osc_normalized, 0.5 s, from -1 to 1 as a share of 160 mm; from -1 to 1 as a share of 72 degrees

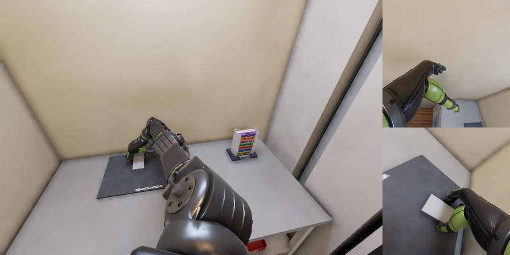R 433 -655 824, 1 1 -100, 91 41 2, 55, tips 15 11 124, 23 80 125, 6 81 126, -10 40 66, -22 39 60. L 434 44 1546, 43 -68 -59, -80 -59 10, 96, tips 15 12 123, 21 -106 124, 4 -106 125, -13 -107 122, -28 -104 102. Base. Head -79 33. Camera 39 -90 1448, 16 -82 -55, -98 -19 0

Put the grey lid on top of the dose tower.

[-0.018, -0.010, 0.190, -0.007, -0.011, -0.014, 0.27, 0.012, 0.185, -0.043, -0.007, -0.082, -0.015, -0.003, -0.084, -0.026, 0.000, 0.000, -0.019, 0.004, 0.005, -0.009, 0.003, 0.000, -0.001, 0.000, 0.000, 0.000, -1.00, 0.000, 0.000, 0.000, 0.000, 0.000, 0.000, 0.000, 0.000, 0.000, 0.000, 0.000, 0.000, 0.000, 0.000, 0.000, 0.000, 0.000, 0.000, 0.000, 0.000]
